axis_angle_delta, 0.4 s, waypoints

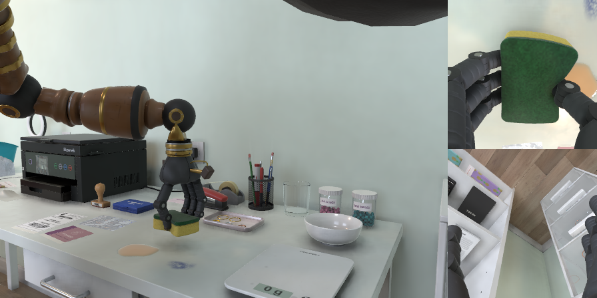R 699 -237 245, 0 0 -100, 0 100 0, 126, tips 0 -75 145, 23 74 147, 0 74 147, -23 74 147. L 384 473 60, 0 0 -100, -81 -58 0, 40, tips 0 35 145, 23 -23 147, 0 -23 147, -23 -22 147. Camera 320 -303 298, 21 97 -10, 98 -21 0

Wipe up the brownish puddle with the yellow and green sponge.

right position: 0.1 0.0 -0.1
left position: -3.4 0.8 -2.1; rotation: -0.84 0.54 0.05 0.4; gripper: 2.7; thumb: 0.0 -0.6 0.0; index: 0.0 0.3 0.0; middle: 0.0 0.4 -0.1; ring: 0.0 0.2 0.0
